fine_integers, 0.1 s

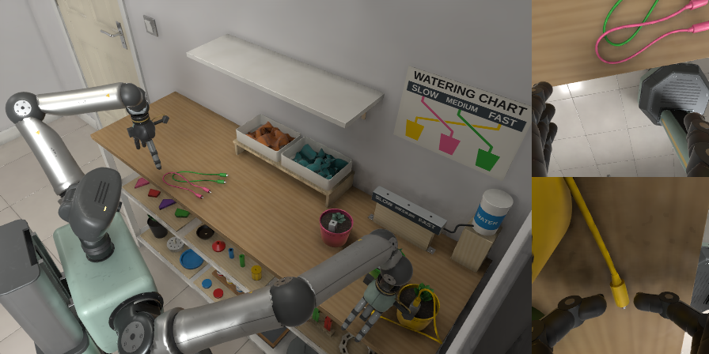R 642 -391 15, -3 13 -99, -98 -22 0, 24, tips 0 -22 129, 23 100 131, 0 20 131, -23 102 129. L 327 454 168, 0 0 -100, 0 -100 0, 126, tips 0 76 145, 23 -74 147, 0 -74 147, -23 -74 147. Base. Camera 86 -764 1107, 38 63 -68, 85 -53 -3
64196,-39136,1536,-23821,19116,1689,2382,0,-2180,12915,2303,10008,13144,0,1971,13061,-2303,10213,12921,32691,45389,16779,31399,-1,-31,12610,0,7574,14486,2303,-7408,14653,0,-7409,14653,-2303,-7409,14653,0,0,0

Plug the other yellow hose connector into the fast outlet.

64212,-39103,637,-23791,19083,1648,2375,0,-2161,12907,2303,10393,12759,0,1962,13069,-2303,10220,12914,32697,45387,16780,31397,-1,-43,12610,0,7574,14486,2303,-7410,14652,0,-7410,14652,-2303,-7410,14652,1,-5,0
